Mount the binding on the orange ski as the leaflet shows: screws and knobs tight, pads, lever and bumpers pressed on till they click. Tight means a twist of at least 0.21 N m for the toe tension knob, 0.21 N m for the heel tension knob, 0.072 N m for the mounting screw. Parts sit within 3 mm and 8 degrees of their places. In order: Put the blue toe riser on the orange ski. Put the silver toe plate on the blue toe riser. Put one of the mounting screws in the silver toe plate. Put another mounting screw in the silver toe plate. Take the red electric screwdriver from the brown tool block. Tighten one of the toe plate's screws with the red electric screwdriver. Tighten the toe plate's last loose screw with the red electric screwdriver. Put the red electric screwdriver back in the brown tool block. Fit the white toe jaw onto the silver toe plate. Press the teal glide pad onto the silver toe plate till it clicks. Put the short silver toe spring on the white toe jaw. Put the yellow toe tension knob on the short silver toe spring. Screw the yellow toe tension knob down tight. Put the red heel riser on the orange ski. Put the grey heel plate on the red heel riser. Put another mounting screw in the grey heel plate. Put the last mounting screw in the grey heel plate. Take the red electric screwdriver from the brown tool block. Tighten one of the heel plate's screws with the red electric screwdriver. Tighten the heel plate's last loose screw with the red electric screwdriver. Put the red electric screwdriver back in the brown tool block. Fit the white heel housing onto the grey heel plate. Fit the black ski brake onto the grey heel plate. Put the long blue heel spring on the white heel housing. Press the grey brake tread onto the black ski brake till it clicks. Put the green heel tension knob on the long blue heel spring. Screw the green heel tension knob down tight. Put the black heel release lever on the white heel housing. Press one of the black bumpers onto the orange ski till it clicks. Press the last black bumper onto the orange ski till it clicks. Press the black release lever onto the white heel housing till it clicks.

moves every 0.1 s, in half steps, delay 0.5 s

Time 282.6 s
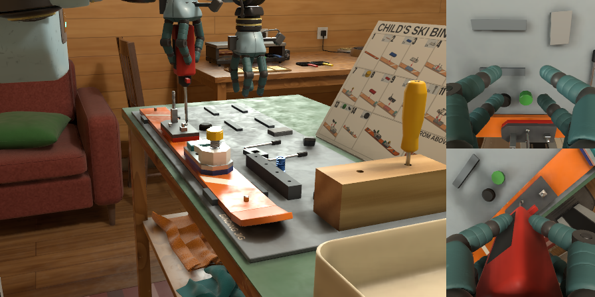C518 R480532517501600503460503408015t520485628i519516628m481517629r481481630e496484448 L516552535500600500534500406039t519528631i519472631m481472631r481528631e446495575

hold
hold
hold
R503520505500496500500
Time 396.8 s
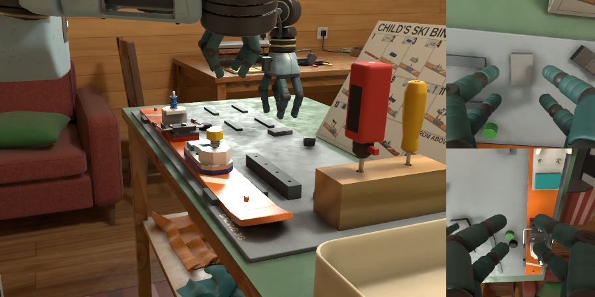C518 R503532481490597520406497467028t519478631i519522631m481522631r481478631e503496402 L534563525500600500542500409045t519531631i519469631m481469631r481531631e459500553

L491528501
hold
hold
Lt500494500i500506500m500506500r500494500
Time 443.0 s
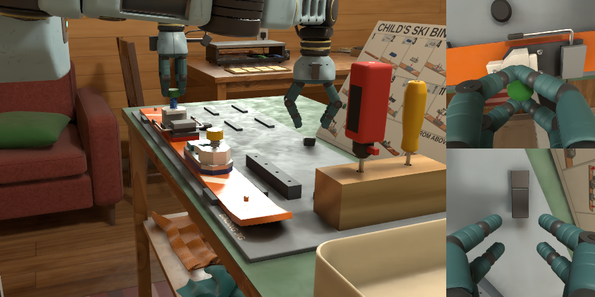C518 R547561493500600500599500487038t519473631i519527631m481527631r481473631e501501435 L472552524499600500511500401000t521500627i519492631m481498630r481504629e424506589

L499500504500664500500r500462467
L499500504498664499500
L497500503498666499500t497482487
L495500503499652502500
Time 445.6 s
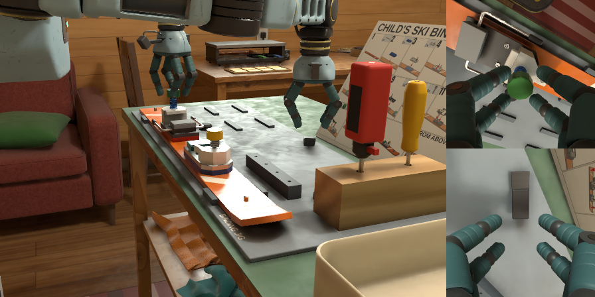C518 R547561493500600500599500487038t519473631i519527631m481527631r481473631e501501435 L473551524500600500425500566024t518522632i519482631m481481631r481519631e424503590

L497502503500402500500t500495500i500505500m500505500r500495500
L497502503500458500500t500495500i500505500m500505500r500495500
L499502504500530500500t500495500m500505500r500495500
L499502504500590500500t500495500i500505500m500505500r500495500
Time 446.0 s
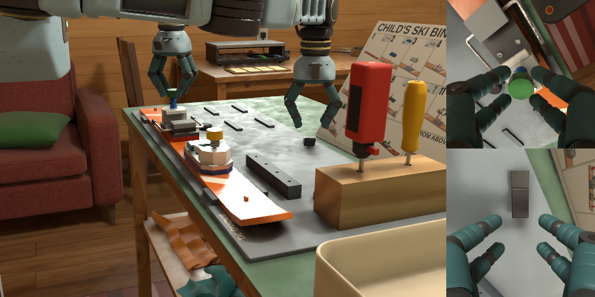C518 R547561493500600500599500487038t519473631i519527631m481527631r481473631e501501435 L473551524500600500400500506017t518517631i519484631m481483631r481517631e424503590

L499502504500626500500t500495500i500505500m500505500r500495500
L499502504498644499500t500500499i500501500m500505500r500499500
L497502503498650499500t499493496i500513493m500512494r500486493
L496504505500638500500t499483490i500530481m500527482r500469481
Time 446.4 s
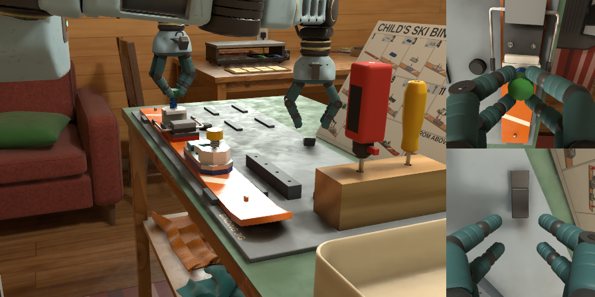C518 R547561493500600500599500487038t519473631i519527631m481527631r481473631e501501435 L473551524500600500409500459007t518512631i519488631m481488631r481512631e424504590

L496502505500598500500t499472481i500541466m500538467r500458465
L497500503500556500500i500539466r500461466
Lt497480485i500540466
Lm500531471r500459465
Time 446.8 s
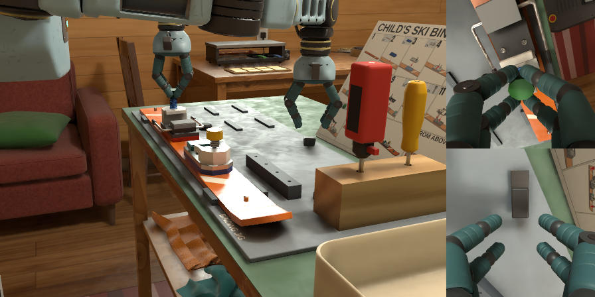C518 R547561493500600500599500487038t519473631i519527631m481527631r481473631e501501435 L473551524500600500401500512000t520506631i519490632m481493631r481511632e424503590

L494500505t497482487
Li500541465m500530473
Lr500458464
Lt498483488i500540467m500529475r500459466
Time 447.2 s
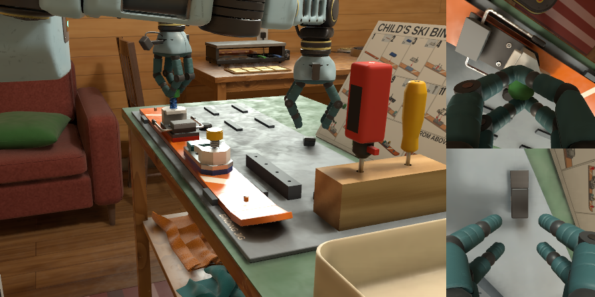C518 R547561493500600500599500487038t519473631i519527631m481527631r481473631e501501435 L473551524500600500425500567000t521498626i519492630m481502627r481508631e424503590

Lt498495496i500526482m500514489r500473481
Lt498517504i500498497m500487502r500501496
Lt498528505i500481499m500470504r500519499
Lt498532506i500477500m500470505r500519500
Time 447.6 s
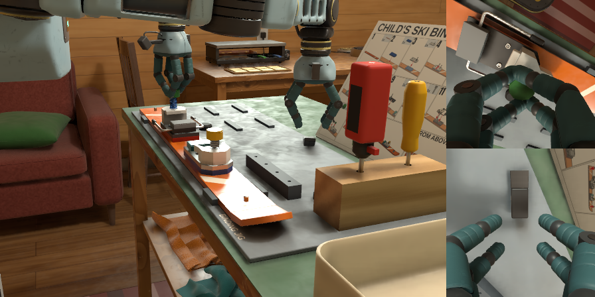C518 R547561493500600500599500487038t519473631i519527631m481527631r481473631e501501435 L473551524500600500427500569000t521498626i519491631m481502627r481509632e424503590

Lt497533504i500476501m500467506
Lt498513500i500489500
Lt499502500i500498500m500494500
L499498504t500496500
L498484506m500503500
L496472505500490500500t500498500m500502500
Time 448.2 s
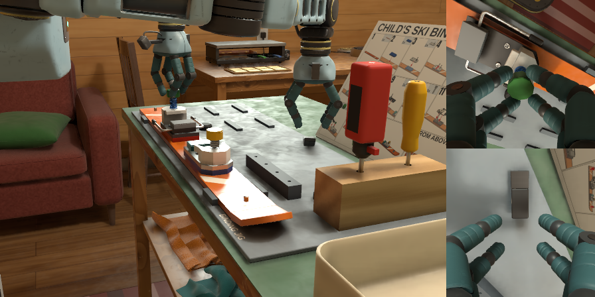C518 R547561493500600500599500487038t519473631i519527631m481527631r481473631e501501435 L473551524500600500427500568024t520520630i519479630m481485629r481521631e424503590

L496472507500462500500
L493480510500432500500t500499500
L492490514500408500500
L489498515498394499500
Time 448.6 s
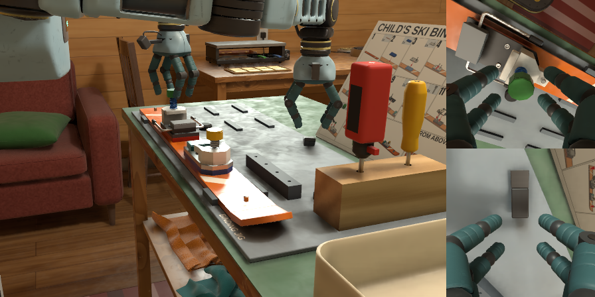C518 R547561493500600500599500487038t519473631i519527631m481527631r481473631e501501435 L473551524500600500427500569046t518531631i519469631m481469631r481529631e424503590

L489502515498386499500e532498485
L489502515498384499500e534492483
L489502515500382500500e533494487
L490504514500388500500
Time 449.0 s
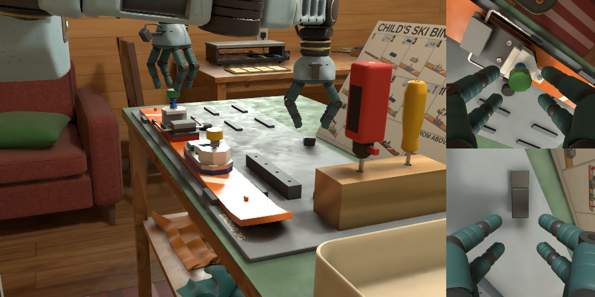C518 R547561493500600500599500487038t519473631i519527631m481527631r481473631e501501435 L472547524500600500418500557043t518530631i519470631m481471631r481529631e424501590

L490510512500406500500
L493518510500428500500
L495528509498456499500
L496532507t500495500i500504500m500505500r500494500
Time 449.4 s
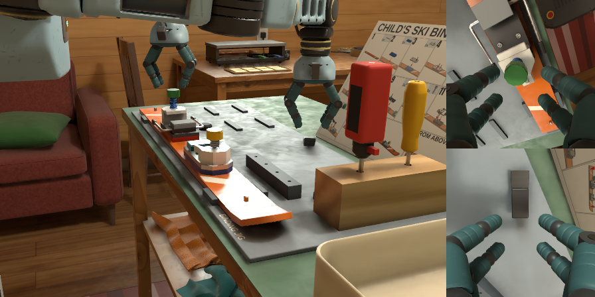C518 R547561493500600500599500487038t519473631i519527631m481527631r481473631e501501435 L471546526500600500400500502043t518529631i519470631m481471631r481529631e421501591

L496526505
L497516503500498500500t500495500i500504500m500505500
Lt500495500i500504500m500505500r500494500
Lt500495500i500504500m500505500r500494500
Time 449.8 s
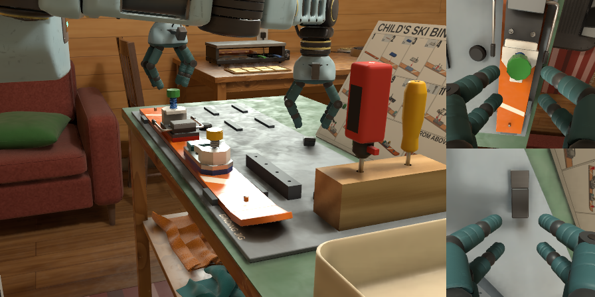C518 R547561493500600500599500487038t519473631i519527631m481527631r481473631e501501435 L470547527500600500413500451043t518529631i519470631m481471631r481529631e420501592

Lt500495500i500504500m500505500r500494500
Lt501500500i500504501m500505500r500494500
Lt500501500i500504501m500505500r500494500
Li500504500m500505500r500494500
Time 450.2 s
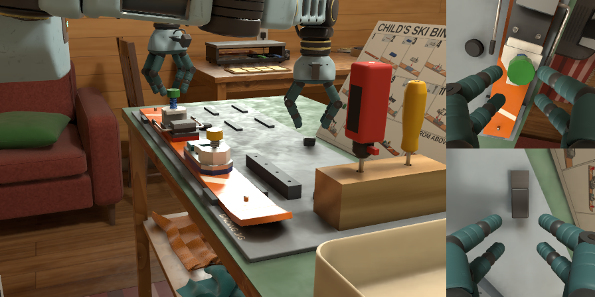C518 R547561493500600500599500487038t519473631i519527631m481527631r481473631e501501435 L470551528500600500418500442035t518525631i519473631m481475631r481524631e419502592

Li500506500m500505500r500494500
Li500501500m500505500r500494500
Lm500505500r500494500
Li500500499m500505500r500494500
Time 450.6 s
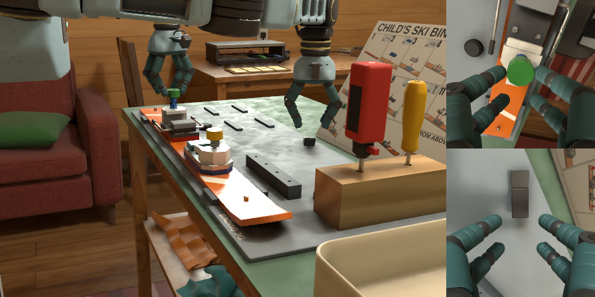C518 R547561493500600500599500487038t519473631i519527631m481527631r481473631e501501435 L470551528500600500418500442027t518521631i519478631m481480631r481518631e419503592

Lm500505500r500494500
Lm500505500
Lm500505500
L499502504498504499500t500498499i500503499m500503499r500496498
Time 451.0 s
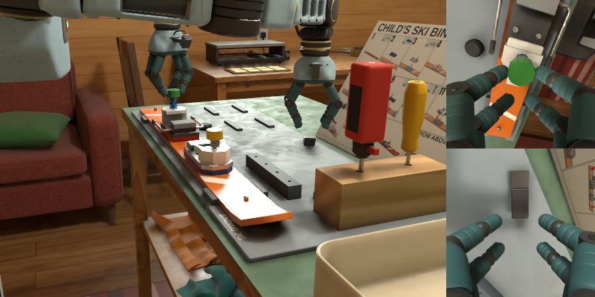C518 R547561493500600500599500487038t519473631i519527631m481527631r481473631e501501435 L470551528500600500418500442026t518523631i519480632m481486631r481511631e419503592

L500502506498516499500t500485495i500522492m500520489r500479488
L502502507500530500500t500474488i500537479m500534475r500465473
L504502507500540500500t500469484i500544470m500540465r500459463
L504502507500546500500t500470484
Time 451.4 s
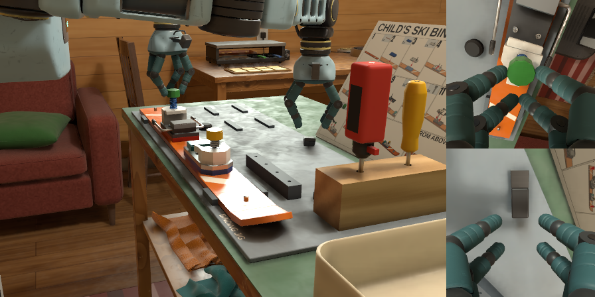C518 R547561493500600500599500487038t519473631i519527631m481527631r481473631e501501435 L470551528500600500418500442027t518523631i519479631m481491632r481505632e419503592

L505502506498548499500
L505502506498548499500
L506502506498548499500
L506500506500550500500
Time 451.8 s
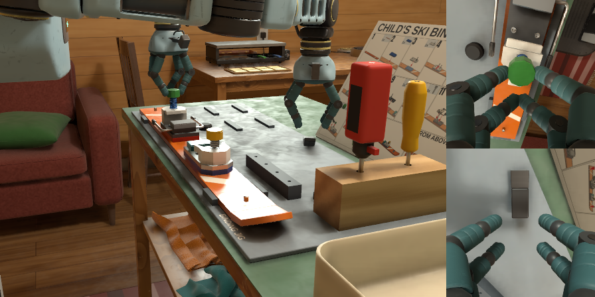C518 R547561493500600500599500487038t519473631i519527631m481527631r481473631e501501435 L470551528500600500413500450022t519520630i519482631m481493630r481503631e419503592

L507500504500550500500
L505502504500550500500
L506502500498550499500
L504500499498550499500
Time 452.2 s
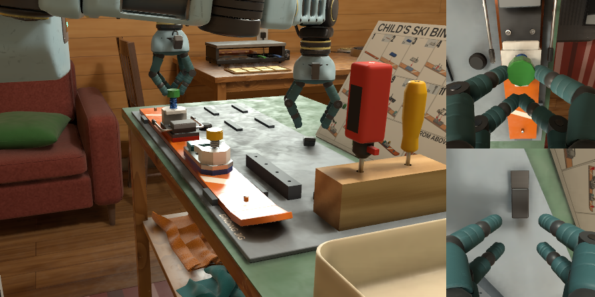C518 R547561493500600500599500487038t519473631i519527631m481527631r481473631e501501435 L471551529500600500404500472022t520520630i519482631m481494630r481503631e419502592

L505500497498550499500
L504500495499550502500
L504500495499550502500
L502500492499546502500
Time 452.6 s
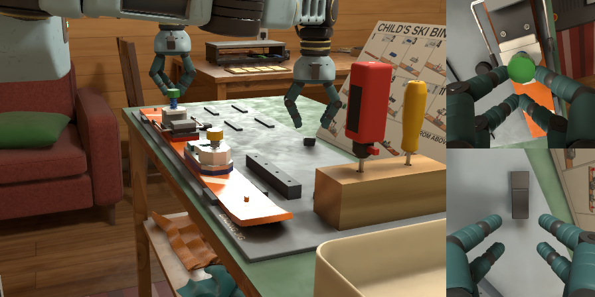C518 R547561493500600500599500487038t519473631i519527631m481527631r481473631e501501435 L473551529500600501400500497020t519519630i519483630m481494630r481503631e420502592

L500500492498534499500t500475487i501535475m500540466
Lt500486494i500519488m500538470r500463469
Lt500510506i500484509m500499501r500501500
Lt500505505i500489509m500502501
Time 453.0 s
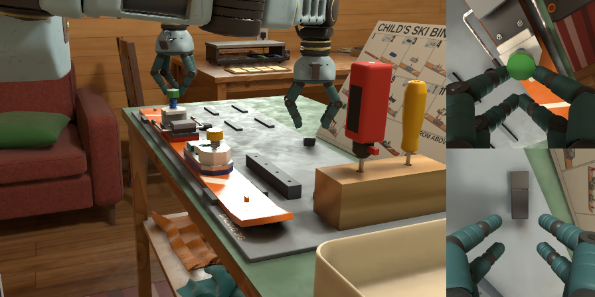C518 R547561493500600500599500487038t519473631i519527631m481527631r481473631e501501435 L474551530500600501403500526010t519515628i519489628m481494630r481503631e421502591

Lt500503504i500491508
Lt500498502r500499500
Lt500496500i500495505
L496508499t500494500i500496505
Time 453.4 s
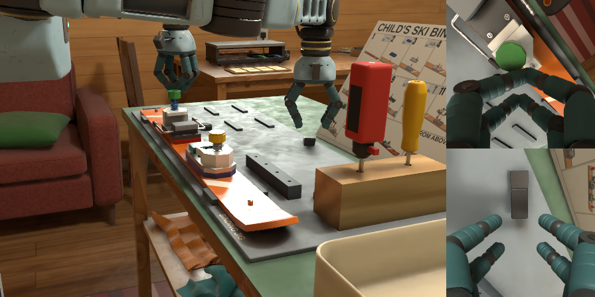C518 R547561493500600500599500487038t519473631i519527631m481527631r481473631e501501435 L475551529500600500408500539000t519508626i519501623m481494630r481503631e422502591

L494506505t500493499
L493502508t500505499i500481504m500490499r500510499
L493490508t500517499i500465503m500479499r500522499
L494478506500492500500i500460501m500479499
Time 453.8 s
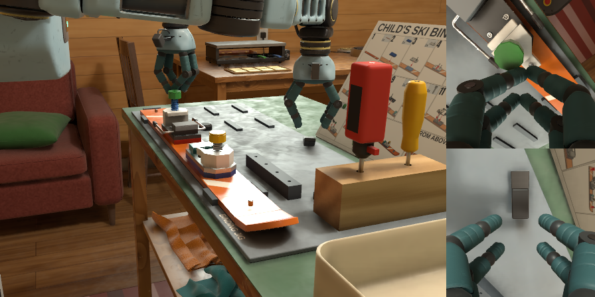C518 R547561493500600500599500487038t519473631i519527631m481527631r481473631e501501435 L475550529500600500408500540000t519513632i519500626m481493632r481506632e421502591

L496472499500472500500i500459500
L494478492500448500500i500474499
L490486486500426500500i500499501
L486494483500410500500i500510502e558496474
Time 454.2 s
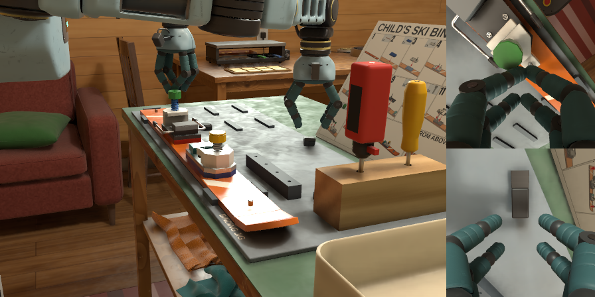C518 R547561493500600500599500487038t519473631i519527631m481527631r481473631e501501435 L474550530500600500408500540005t519516632i519494628m481486632r481513632e420502592

L487498481500402500500i500513502r500501500e561496472
L489500482498400499500e559498472
L491502483498412499500e559496472
L491502487498428499500e557498471
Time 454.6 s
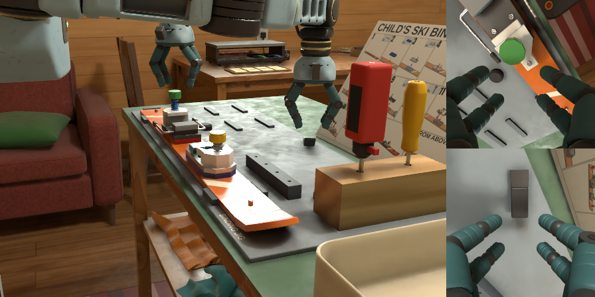C518 R547561493500600500599500487038t519473631i519527631m481527631r481473631e501501435 L474546529500600500403500525054t519528632i519458629m481472631r481528631e421501592

L494502494500454500500
hold
hold
hold
